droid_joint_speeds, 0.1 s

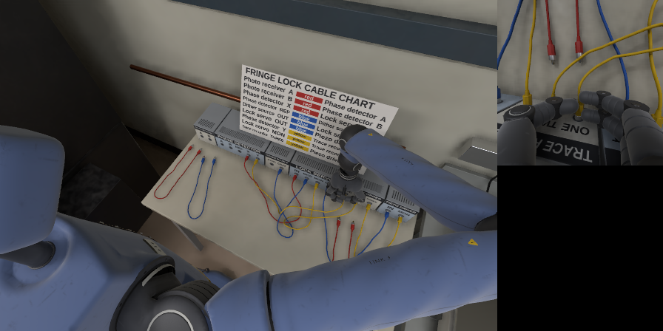R joints 110 53 -129 111 -72 -2 52, 680 -439 38, 0 -16 -99, -4 99 -16, 1, tips 0 -14 159, 15 7 160, -15 13 160. Torso joints 747. Base. Camera 135 -369 1001, 45 31 -84, 48 -88 -7

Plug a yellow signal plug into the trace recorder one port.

[0.00, -0.01, 0.00, -0.01, 0.00, 0.00, 0.00, 1.00, 0.000, 0.000, 0.000, 0.000, 0.000, 0.000, 0.000, 0.000, 0.000, 0.000, 0.000, 0.000, 0.00]
